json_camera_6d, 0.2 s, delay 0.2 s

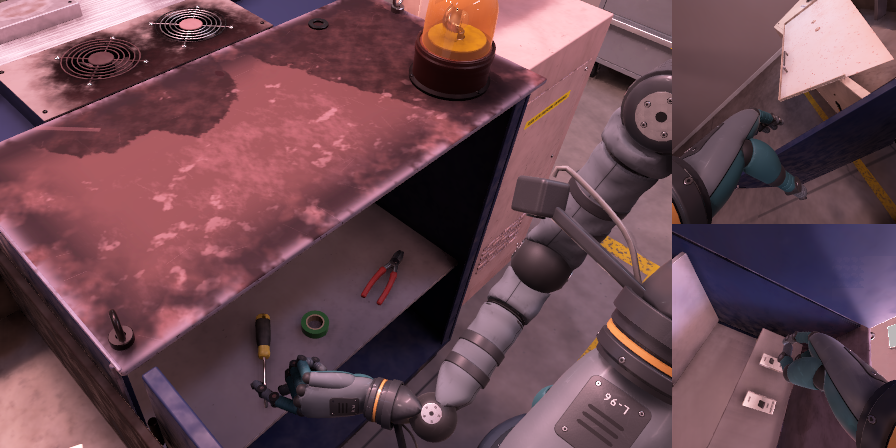R -61 208 901, -51 -45 74, -86 26 -44, 0, tips 32 78 94, 29 110 122, 5 40 64, -10 38 59, -22 37 55. L 117 187 404, -4 69 72, 70 -49 52, 96, tips 15 12 123, 21 -106 124, 4 -106 125, -13 -107 122, -28 -104 102. Camera 1529, 5 -70 -72
{"right": {"position": [-0.061, 0.208, 0.901], "rotation": [0.000, 0.855, 0.519, -0.860, 0.265, -0.436], "gripper": 0.000, "thumb": [0.032, 0.078, 0.094], "index": [0.029, 0.110, 0.122], "middle": [0.005, 0.040, 0.064], "ring": [-0.010, 0.038, 0.059], "little": [-0.022, 0.037, 0.055]}, "left": {"position": [0.117, 0.187, 0.404], "rotation": [-0.709, -0.527, 0.468, 0.704, -0.489, 0.515], "gripper": 0.096, "thumb": [0.015, 0.012, 0.123], "index": [0.021, -0.106, 0.124], "middle": [0.004, -0.106, 0.125], "ring": [-0.013, -0.107, 0.122], "little": [-0.028, -0.104, 0.102]}}

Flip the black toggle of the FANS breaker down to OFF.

{"right": {"position": [-0.056, 0.214, 0.898], "rotation": [0.001, 0.854, 0.520, -0.861, 0.265, -0.434], "gripper": 0.000, "thumb": [0.032, 0.079, 0.095], "index": [0.028, 0.110, 0.122], "middle": [0.005, 0.040, 0.064], "ring": [-0.010, 0.037, 0.059], "little": [-0.021, 0.037, 0.055]}, "left": {"position": [0.117, 0.187, 0.404], "rotation": [-0.709, -0.528, 0.468, 0.704, -0.488, 0.516], "gripper": 0.096, "thumb": [0.015, 0.012, 0.123], "index": [0.021, -0.106, 0.124], "middle": [0.004, -0.106, 0.125], "ring": [-0.013, -0.107, 0.122], "little": [-0.028, -0.104, 0.102]}}
